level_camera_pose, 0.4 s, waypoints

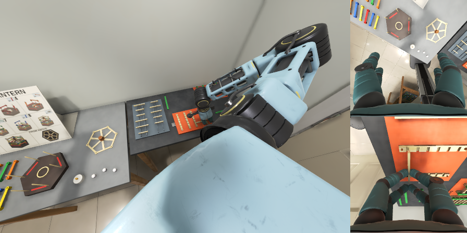R 180 583 362, 30 95 8, -27 0 96, 0, tips 19 -7 132, 19 9 132, -19 6 131, -19 -7 131. L -520 250 78, 0 100 0, 69 0 73, 112, tips 19 66 131, 19 -66 131, -19 -66 131, -19 66 131. Base. Head -47 57. Camera 1430, 0 84 55, 100 0 0
R545646341530595508473500596000t500500500i500500500m500500500r500500500 L370563269500600500569500573112t500500500i500500500m500500500r500500500 B500500500 E500500

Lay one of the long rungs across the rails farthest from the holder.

Rt500507497i500490496m500493497r500506497
